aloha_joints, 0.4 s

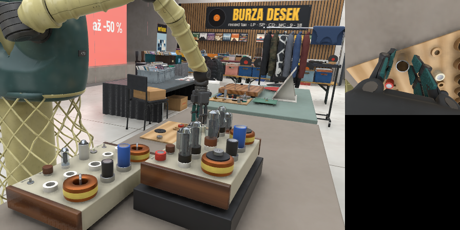R joints 111 -13 35 81 -45 -42 17, 730 201 47, 0 0 -100, 71 -70 0, 43. Torso joints 723. Base. Camera 941 -1129 409, -25 94 -25, 96 27 4
[1.934, -0.225, 0.611, 1.418, -0.794, -0.727, 0.297, 0.38, 0.723, 0.000, 0.000, 0.000]

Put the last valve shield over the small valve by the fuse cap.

[1.933, -0.227, 0.610, 1.418, -0.794, -0.724, 0.299, 0.03, 0.723, 0.000, 0.000, 0.000]
